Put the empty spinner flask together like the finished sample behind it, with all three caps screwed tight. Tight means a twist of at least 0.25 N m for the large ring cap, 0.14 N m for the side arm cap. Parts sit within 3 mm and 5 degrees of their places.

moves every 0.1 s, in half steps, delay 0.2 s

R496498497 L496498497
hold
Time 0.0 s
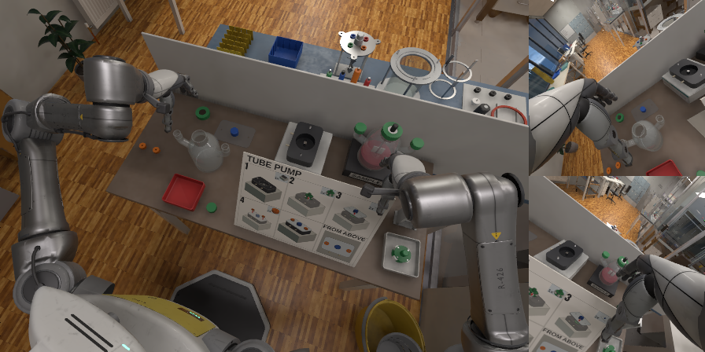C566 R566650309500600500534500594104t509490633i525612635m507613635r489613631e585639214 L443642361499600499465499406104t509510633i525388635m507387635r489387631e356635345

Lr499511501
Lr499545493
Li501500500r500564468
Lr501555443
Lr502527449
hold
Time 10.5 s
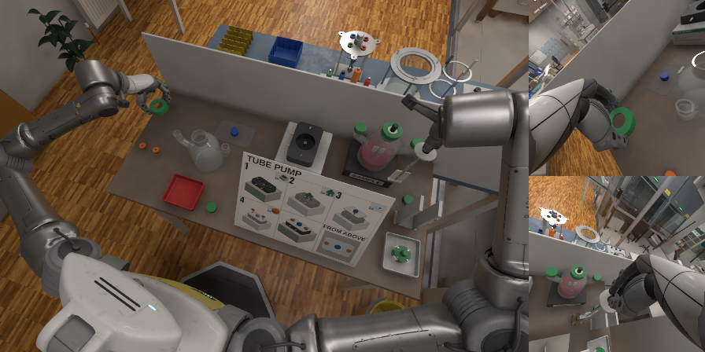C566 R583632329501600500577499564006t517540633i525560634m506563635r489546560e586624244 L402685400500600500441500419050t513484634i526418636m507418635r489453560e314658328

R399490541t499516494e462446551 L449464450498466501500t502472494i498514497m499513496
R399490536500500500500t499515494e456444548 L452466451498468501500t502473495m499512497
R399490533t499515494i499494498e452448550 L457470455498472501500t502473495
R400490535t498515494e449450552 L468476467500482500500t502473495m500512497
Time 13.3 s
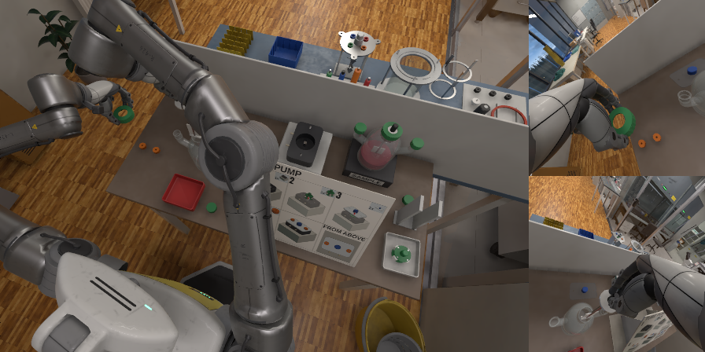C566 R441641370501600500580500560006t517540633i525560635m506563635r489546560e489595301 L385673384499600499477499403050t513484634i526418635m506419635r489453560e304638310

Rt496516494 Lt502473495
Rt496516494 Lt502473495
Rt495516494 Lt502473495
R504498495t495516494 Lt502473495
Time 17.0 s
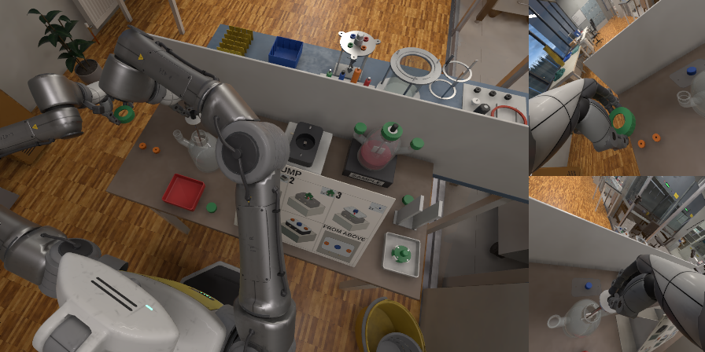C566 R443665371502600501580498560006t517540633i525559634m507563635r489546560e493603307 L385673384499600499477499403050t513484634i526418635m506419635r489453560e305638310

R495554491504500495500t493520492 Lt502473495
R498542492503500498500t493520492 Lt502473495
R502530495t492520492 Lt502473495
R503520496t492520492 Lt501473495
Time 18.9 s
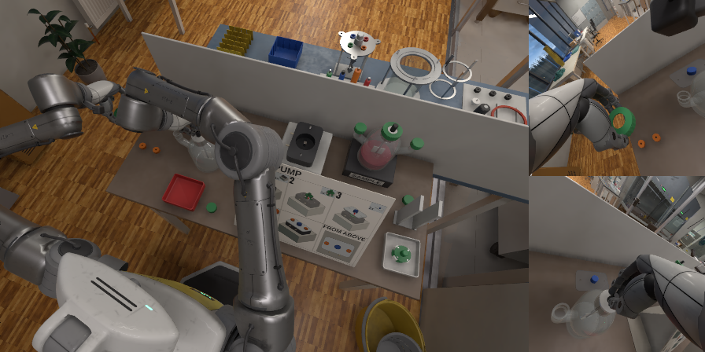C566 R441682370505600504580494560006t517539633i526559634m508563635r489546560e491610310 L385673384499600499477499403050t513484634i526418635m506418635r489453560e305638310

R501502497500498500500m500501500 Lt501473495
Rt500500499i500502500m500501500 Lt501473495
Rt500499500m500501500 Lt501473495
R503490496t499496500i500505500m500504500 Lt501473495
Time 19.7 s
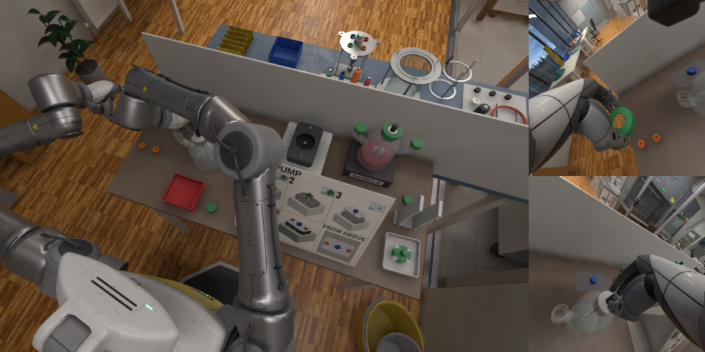C566 R441677370505600503581494558028t515529634i526571635m507573635r489545564e490608309 L385673384499600499477499403050t513484634i526418635m506419635r489453560e305638310

R525446495495554516500i500506500r500499506e491494496 Lt501473495
R538462495494560517500e495494496 L503490498500498500500t501473495
R549474493491562517500t500499500e503496498 L507476501500490500500t501473495
R552486491487562518500e510502501 L520460498500478500500t501473495
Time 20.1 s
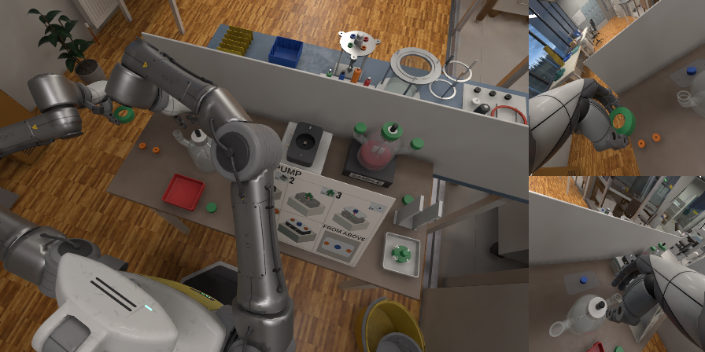C566 R446666369492600501598507519045t514520634i526581635m507581635r489544571e490605308 L385672384499600499478499402050t513484634i526418635m506419635r489453560e305639310

R552498491486562517500e518512508 L543446494500462500500t501473495
R552510491484560516500e521524513 L565444489500450500500t501473495e578524615
R549522493482560517500e521532518 L583450485498444501500t501473495e600488613
R542526493481558515500e521538521 L588462481499444503500t501473495e608462598
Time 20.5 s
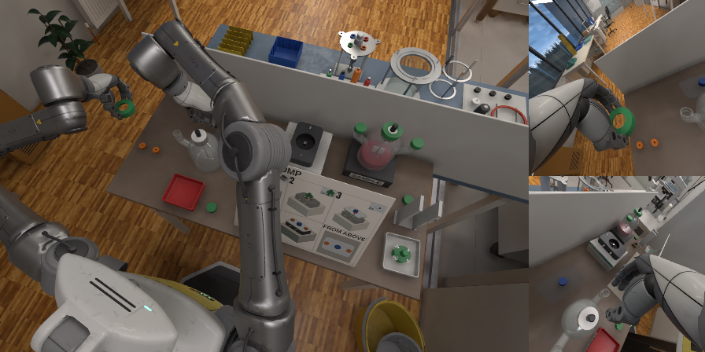C566 R455665368481598497596518477045t514520634i526581635m507581635r489544571e495606309 L392663383501600499504499400050t513484634i526418635m506419635r489453560e315644327

R535526492480554513500e519538522 L584474478501446502500t501473495e597426567
R530528492480550513500e524546523 L577484478501448502500t501473495e586394535
R527532492477552513500e531560526 L577490478500446500500t501473495e596378520
R530538492475556512500e535568526 L584494478500442500500t501473495e612382515
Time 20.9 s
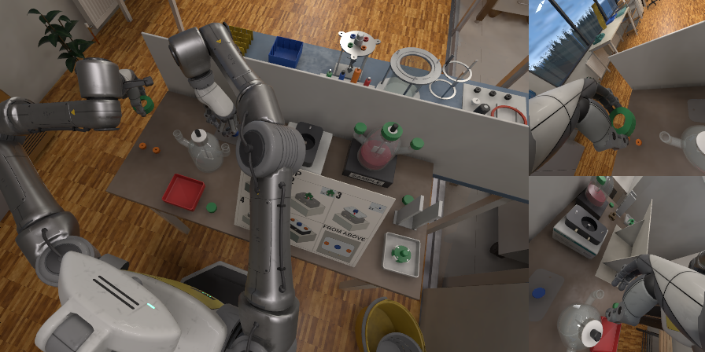C566 R462671368468595494575521438045t514520634i526581635m507581635r489544571e501613312 L410657380500600499543499410050t513484634i526418635m506419635r489453560e336629342

R531542494471556514500e532564521 L589500478500440500500t501473495e624400513
R529546495469554515500e533564518 L589508478500440500500t501473495e629420510
R525546495468554513500e537568516 L586522477500442500500t501473495e634434505
R519548494467552511500 L581536477500444500500t501473495e632444497
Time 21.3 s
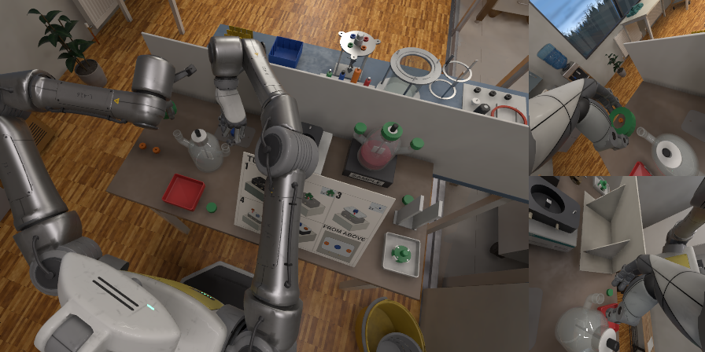C566 R468681367454588490536508407045t514520634i526581635m507581635r489544571e510625316 L430659374500600499582499442050t513484634i526418635m506419635r489453560e361606344

R513548490469548510500 L562550484500450500500t501473495e611462493
R509544491473540508500 L536558491500460500500t501473495e584478494
R500530491481526506500 L515548494502476499500t501473495e551492497
R493518492490514503500 L502530495502488499500t501473495m500511497e527498499
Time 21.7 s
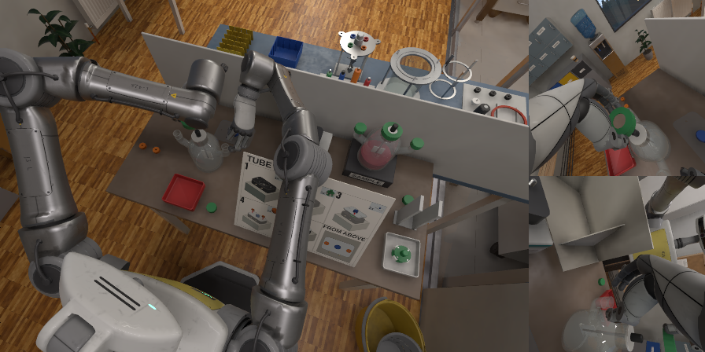C566 R470691366445583488504488401045t514520634i526581635m507581635r489544571e519638317 L441671372500600499596500473050t513484634i526418635m506419635r489453560e385596342

R493506492497506502500 L495512496t501473495e511502503
R497500495 L498502497t501473495e505504504
Lt501473495
Lt501473495
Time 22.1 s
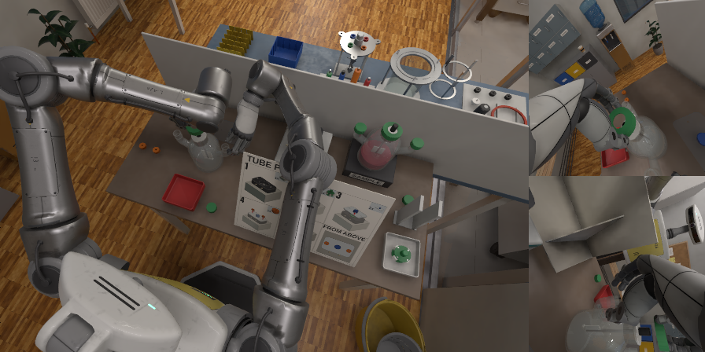C566 R469693366443582488499485401045t514520634i526581635m507581635r489544571e521641317 L441673371500600500597500477050t513484634i526418635m507419635r489453560e388595341

Lt501473495
Lt501473495
R499498494 Lt501473495
R497498495 L498498497t501473495
Lt501473495
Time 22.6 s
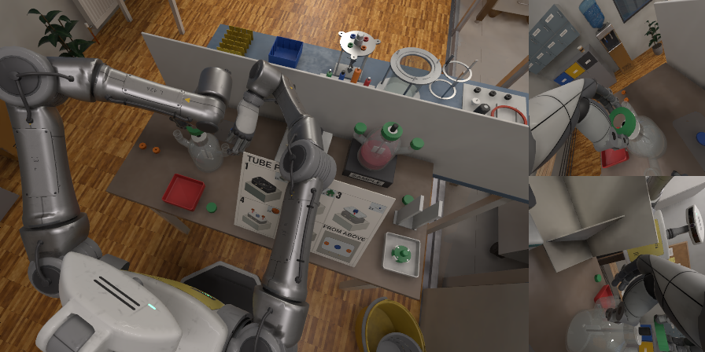C566 R469693366443581488500485401045t514520634i526581635m507581635r489544571e521641317 L441674371500600500597500476050t513484634i526418635m507419635r489453560e388595341

R500498496 Lt501473495
Lt501473495
Lt501473495
R500500496 L500502496t501473495
R495504496 L499508494t501473495e509498500
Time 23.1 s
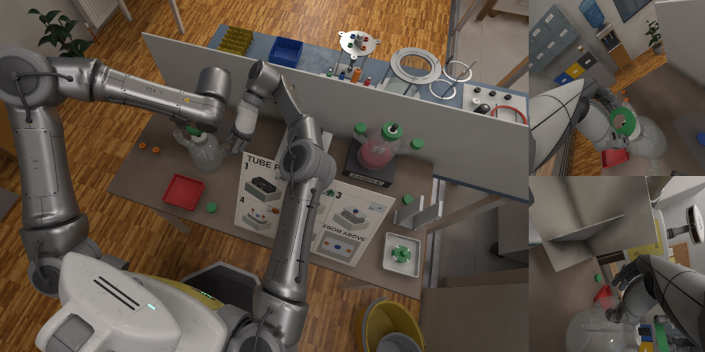C566 R469693366443582488500485401045t514520634i526581635m507581635r489544571e521641317 L441674371500600500597500476050t513484634i526418635m507419635r489453560e387595341

R492510493 L499516494t501473495e515492494
R489516492 L499524494t501473495e521492493
R487520493 L500528496t501473495e522494494
R484524493 L501526497t501473495e521496497
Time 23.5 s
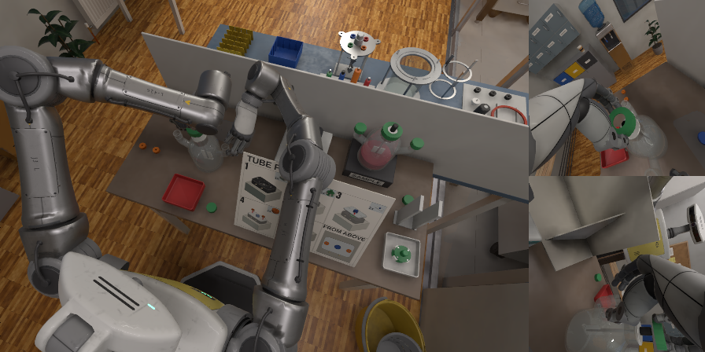C566 R467695366443582488500485401045t514520634i526581635m507581635r489544571e521642318 L441677371500600500597500476050t513484634i526418635m507419635r489453560e389594340

R484524493 L501518497t501473495e516500500
R487520493 L500510496t501473495
R492512493 L498506497t501473495
R495506496 L499502498t501473495
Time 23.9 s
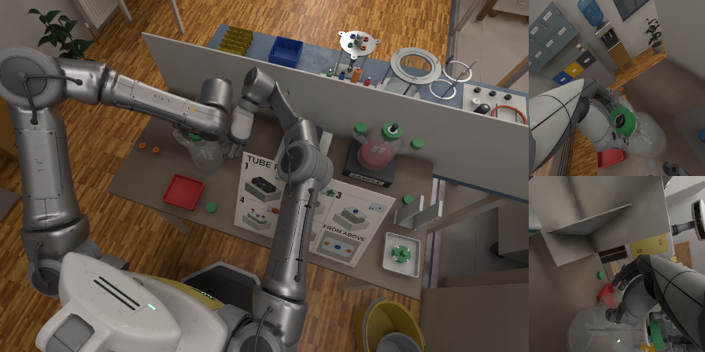C566 R464700365443582488500485401045t514520634i526581635m507581635r489544571e519644318 L441682370500600500597500476050t513484634i526418635m507419635r489453560e392593339

R498502497 Lt501473495
Lt501473495
Lt501473495
Lt501473495
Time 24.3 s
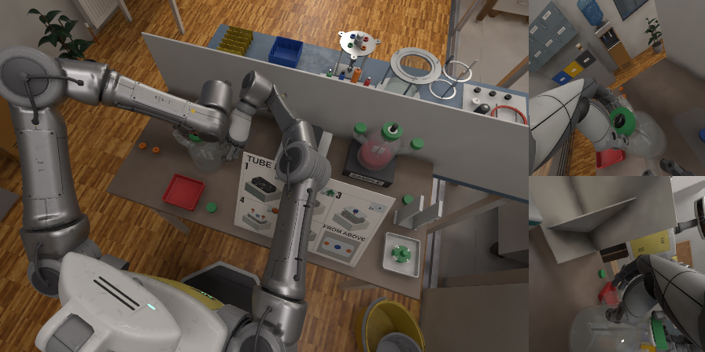C566 R463702365443582488500485401045t514520634i526581635m507581635r489544571e519645319 L441683371500600500597500476050t513484634i526418635m507419635r489453560e392593339

Lt501473495
L501500497t501473495
L501502497t501473495
L501504497t501473495
L501506497t501473495
L501508497t501473495
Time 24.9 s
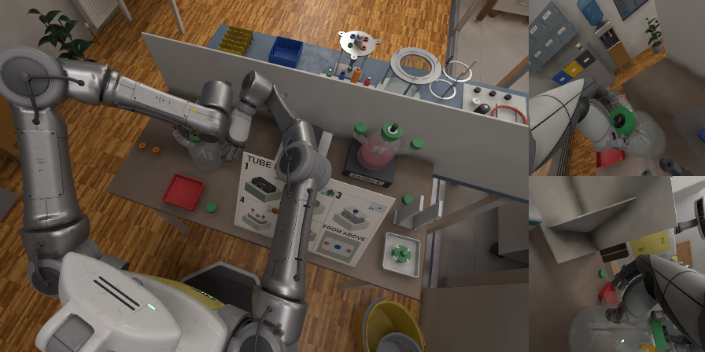C566 R463701365443582488500485401045t514520634i526581635m507581635r489544571e519645318 L441683371500600500597500476050t513484634i526418635m507419635r489453560e392593339

L501508497t501473495
L501506497t501473495
L501506497t501473495
Lt501473495
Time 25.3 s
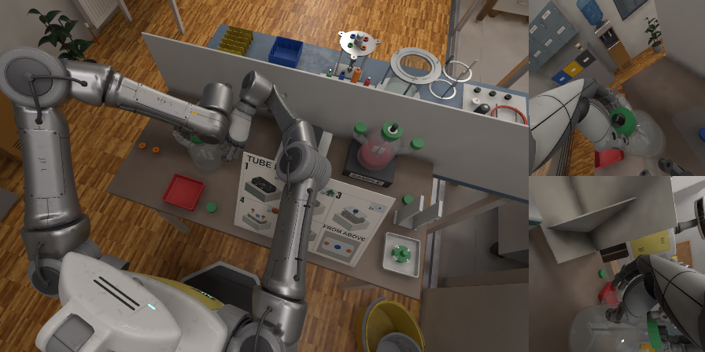C566 R463701365443582488500485401045t514520634i526581635m507581635r489544571e519645318 L441685371500600500597500476050t513484634i526418635m507419635r489453560e393594340

L501504497t501473495
R501500497 Lt501473495i498515497
R501498497 L501498497t501473495
Lt501473494
Lt501473494
Lt501472494
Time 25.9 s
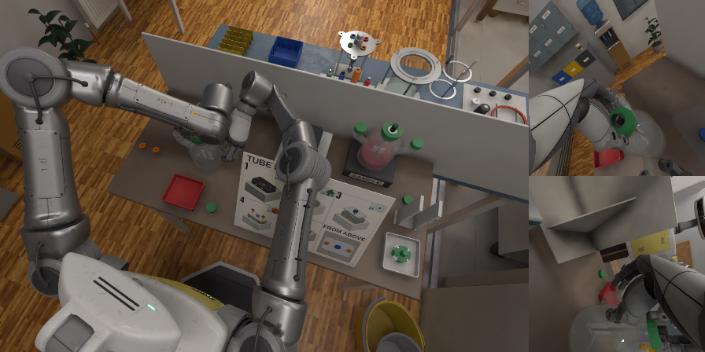C566 R463701365443582488500485401045t514520634i526581635m507581635r489544571e519645319 L441685371500600500597500476050t513484634i526418635m507419635r489453560e393594340

Lt501473495
Lt501473495
Rt500501500i500499500 Lt501473495m500512497
Rt501504500i500496500m500497500 Lt501473495
R500500496500502500500t501507500i500492500m500493500 Lt501473495
Rt502510500i500490500m500490500 Lt501473495m500511497
R502498495500500500500t502511500i500489500m500489500 Lt501473495
R503498496500498500500t501509500i500494500m500491500 L501500497500520500500t501473495
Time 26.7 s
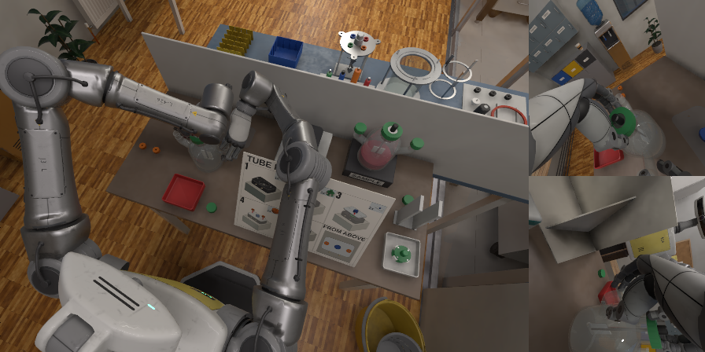C566 R463702365443582488499485401029t515528634i526572636m507573635r489544571e519645318 L441685371500600500597500476050t513484634i526418635m507419635r489453560e393594340

Rt500503500i500495500m500496500 L500500496500550500500t501473495
Rt500499500i499499500m499500500 L498502497500578500500t501473495
Rt501513496i498492498m499494497r500500499 L499502498500596500500t501473495
Rt502525490i498487495m499488494r500500497 L501502497499606498500t501473495e411514501
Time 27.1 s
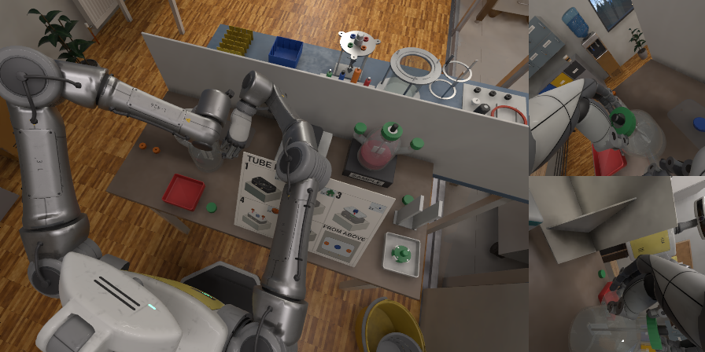C566 R463702365443581488500485401020t516532634i526567636m507569636r489544571e519645319 L441686371500600500584500446050t513484634i526418635m507419635r489453560e387594340

Rt503528489i498486494m500487494 L501502497499608498500t501473495e397524500
Rt502525491i498485495m500487495r500500497 L499502498500608500500t501473495e387536499
Rt502523491r500500497 L499502498499608498500t501473495e381546493
Rt502522492r500500497 L501502497499610498500t501473495e382552486
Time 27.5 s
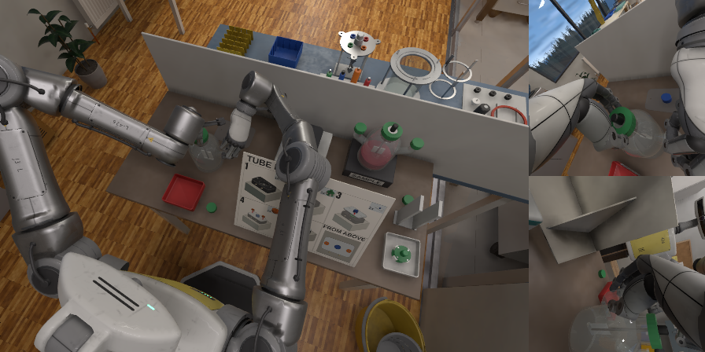C566 R463702365443582488500485401015t516535633i526566635m507567635r489544568e519645319 L442686372499600499510499400050t513484634i526418635m507419635r489453560e366598340

Rt501521493i497487496m499489496r500500497 L499504498501608497500t501473495e395550481
Rt501518494i498489496m499491496r500501497 L499502498501606497500t501473494e414540477
Rt501516495i498490497m499492497r500501497 L499502498499600498500t501472494e440524479
Rt500513496i499492497m500494497r500501497 L499504498497592499500t501473494m500512497e471506484
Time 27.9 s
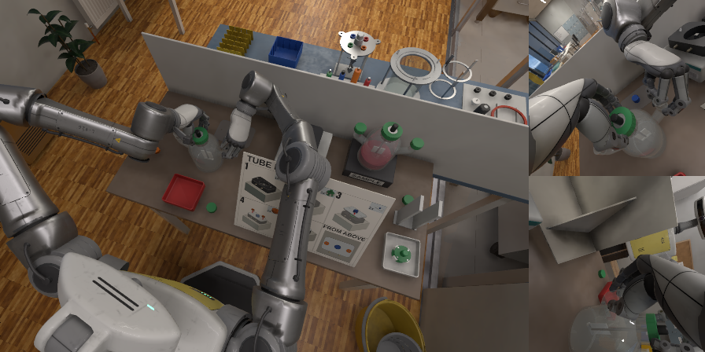C566 R463702365444582488500485401016t516535633i526566636m507567635r489544564e519645318 L443686372498600500443499418050t513484634i526418635m507419635r489453560e344606336

Rt500512496 L499504498499580498500t501472494i498516497e495494491
Rt500511497m500495498r500501498 L500502500499570498500t501472494e506500503
Rt500512497 L501504502500570500500t501472495e502534524
Rt501515496m499494498r500502499 L503504501498576501500t501473495e499570544
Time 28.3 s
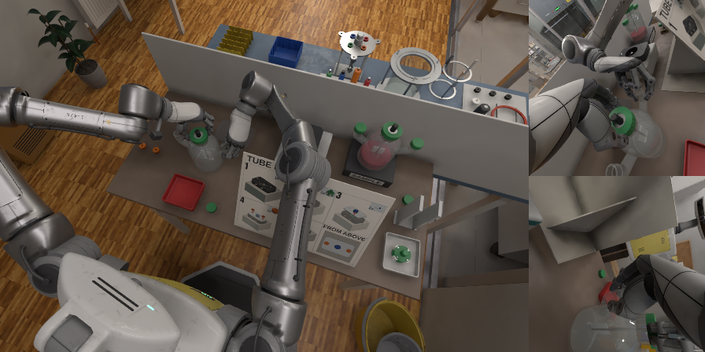C566 R463702365443582488500485401016t516534634i526566635m507567635r489545561e519645319 L443686371499600501406499466049t513484634i526418635m507418635r489453560e340607333

Rt501516495m499494497 L502504499498582501500t501473495e510580551
Rt501515495i498492498 L502504499498590501500t501473495
Rt501514496 L503504496498600501500t501473495i498515497
Rt501514495 L504504495498608501500t501473495e575550561
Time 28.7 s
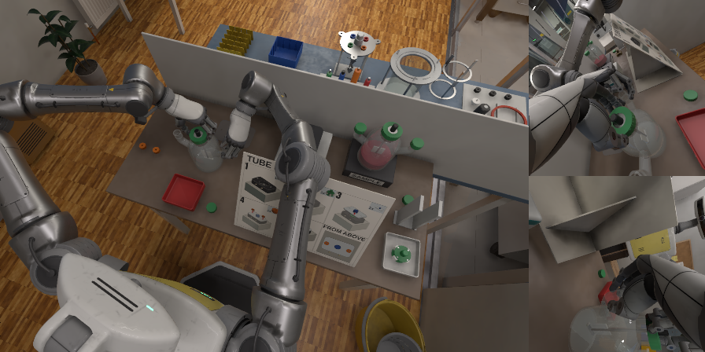C566 R463702365444582488499485401016t516534634i526566635m506567635r489547560e519645319 L443686371500600502403499526049t513484634i526418635m507418635r489453560e342620342

Rt500514496 L503504498498610501500t501473495e592540558
Rt500514496 L503504498499610503500t501473495e601534553
Rt500514496 L503504496499608503500t501473494e603530545
Rt500514496 L503504496499608503500t501473494e602518535
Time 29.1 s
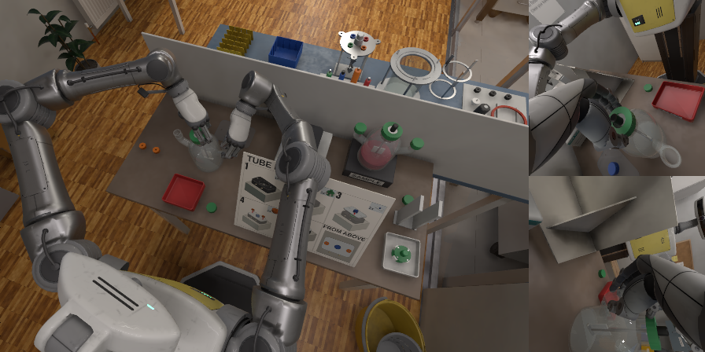C566 R463702365444582488500485401016t516534634i526566636m506567635r489547560e519645319 L443686370502600501461499592049t513484634i526418635m507419635r489453560e358629353

Rt500514496 L503504496500608504500t501473494e599510525
Rt500513496 L503504496502608503500t501472494i498516497e589506516
Rt500513496 L502502495502608503500t501472494e580478503
Rt500513496 L502502495502598503500t501472494e569450491
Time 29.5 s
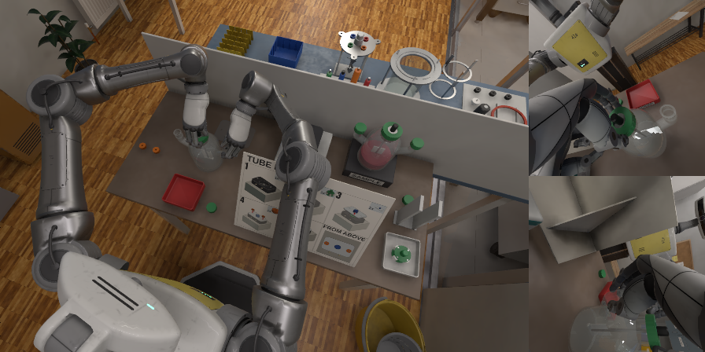C566 R463702365444582488500485401016t516534634i526566636m506567635r489547560e519645319 L442686370502600500530499595049t513484634i526418635m507419635r489453560e376630358

Rt500513496 L502502495501580502500t501472494e556442485
Rt500513496 L502502495501552502500t501472494e536460487
Rt500513496 L503502496501522502500t501472494e520484495
Rt500513496 Lt501472494
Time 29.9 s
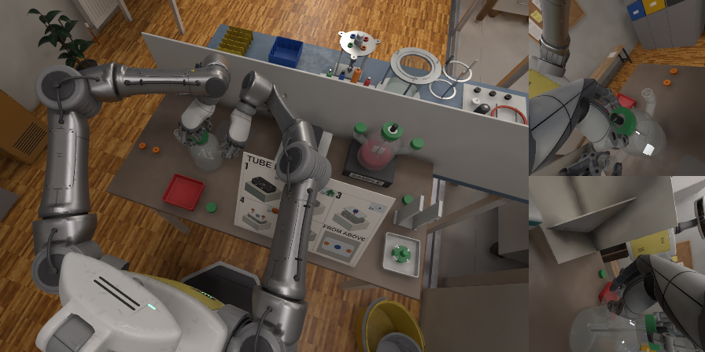C566 R463702365444582488500485401016t516534634i526566636m506567635r489547560e519645318 L442686370501600499578499563049t513484634i526418635m507419635r489453560e386620355

Rt500513496 Lt501472494
Rt499513496 L501498497t501472495
Rt499513496 Lt501472494
Rt499513496 Lt501472494
Rt499513496 Lt501472494
Rt499513496 Lt501472494
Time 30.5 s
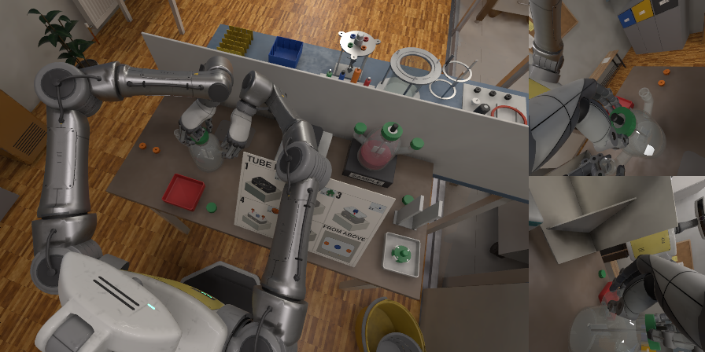C566 R463702365444582488500485401016t516534634i526566636m506567635r489547560e519645318 L442686370501600500579500561050t513484634i526418635m507418635r489453560e387619354

Rt499513496 L501498497t501472494
Rt499513496 Lt501472494
Rt499513496 Lt501472494
Rt499513496 Lt501472494
Rt499513496 Lt501482497i499510498m500508498
Rt499513496m501494498 L500502496500502500500t500496500i500502500m500502500
Rt499513496 L500504496t500501500i500499500m500499500
Rt499513497
Rt498512496 Li500499500m500499500
Rt498512496 L502500499t500501500i500499500m500499500
Rt498511496m499495497 L500498500500488500500t500503500i500496500m500496500
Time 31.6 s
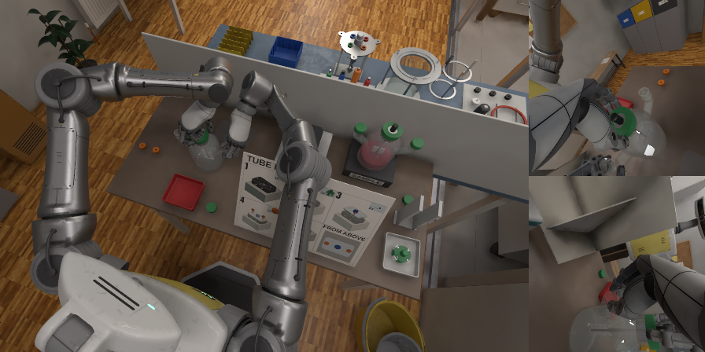C566 R463702365443582488500485401016t516534634i526566636m507567635r489547560e519645318 L442687370501600500580500560053t513486634i526416635m507417635r489453560e387619355

Rt498511497 L499498498500458500500t499506500i499492500m500491500r500502504
Rt499512496 L499498498502428499500t499506500i499490500m500489500r500503507e486500499
Rt499515496i498491497m500494498 L499498498502406499500i500494500m500493500r500503508e470496496
Rt499516495i498490496m500493497 L499496498500392500500t500501500i500498500r500501506e453494494
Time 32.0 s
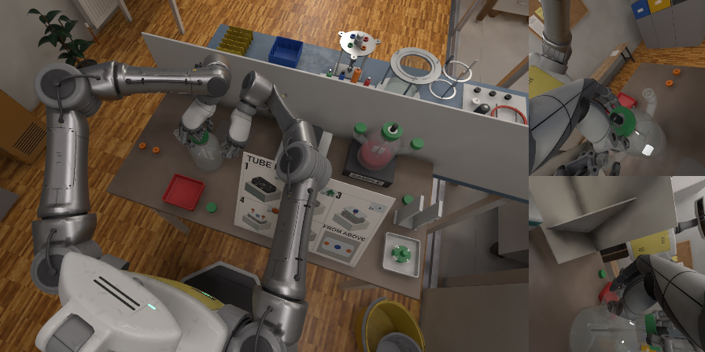C566 R463702365444582488500485401016t516534633i526566636m506567635r489547560e519645318 L442687370501600501551499586068t512492634i525407635m507407635r489456565e384619354

Rt499516495 L499496498499388498500r500500504e437494490
Rt499516495 L498498497499386498500r500500503e415506488
Rt499516495 L498498497499386498500e397520484
Rt499517495 L498496497501386497500
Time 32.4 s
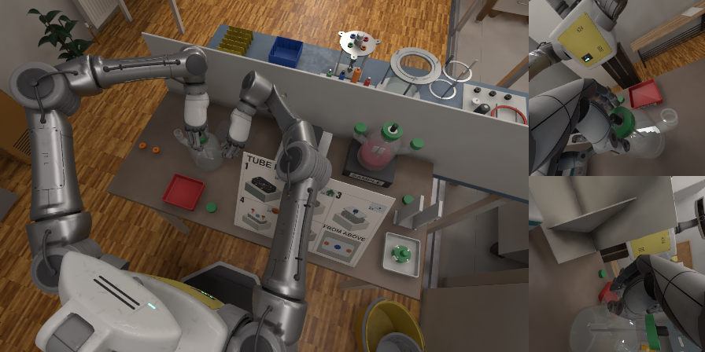C566 R463702365443582488500485401016t516534633i525566635m507566635r489547560e519645318 L443687370499600501470499595070t512492634i526406635m507406635r489456570e370617352

Rt499517495m500493497 L501496497501386497500
Rt499517495 L503494496501386497500e425464448
Rt499516495 L501496497501386497500e443444440
Rt499516495 L501496497503396496500e469430440
